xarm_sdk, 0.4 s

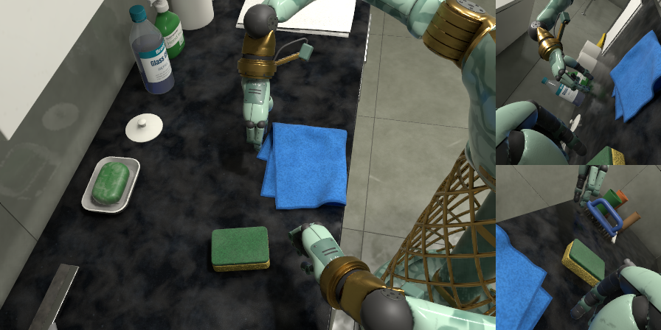R 382 -297 83, 0 0 -100, 71 70 0, 17, tips 13 19 105, 12 60 105, 5 36 62. L 459 -67 95, 15 -40 -91, 19 91 -37, 13, tips 13 -21 104, 13 -57 106, 5 -37 63. Camera 641 166 724, -26 -53 -81, -85 53 -7
right.set_servo_cartesian([382.4, -297.0, 83.4, 179.8, 0.1, 134.8])
right.set_gripper_position(175)
right.move_thumb(12.5, 19.0, 104.7)
right.move_index(12.4, 60.2, 105.5)
right.move_middle(5.4, 36.2, 62.0)
left.set_servo_cartesian([458.8, -67.1, 94.9, -157.9, 12.3, 173.3])
left.set_gripper_position(139)
left.move_thumb(12.6, -21.2, 104.3)
left.move_index(12.5, -57.3, 105.7)
left.move_middle(5.4, -36.6, 62.8)

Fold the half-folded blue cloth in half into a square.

right.set_servo_cartesian([382.2, -296.9, 83.1, 179.8, 0.1, 134.7])
right.move_thumb(12.5, 18.9, 104.5)
right.move_index(12.1, 60.4, 105.3)
right.move_middle(5.3, 36.2, 62.5)
left.set_servo_cartesian([435.8, -94.6, 85.4, -161.4, 3.2, 185.2])
left.set_gripper_position(170)
left.move_thumb(12.6, -18.9, 104.3)
left.move_index(12.5, -59.7, 105.7)
left.move_middle(4.6, -36.6, 62.3)
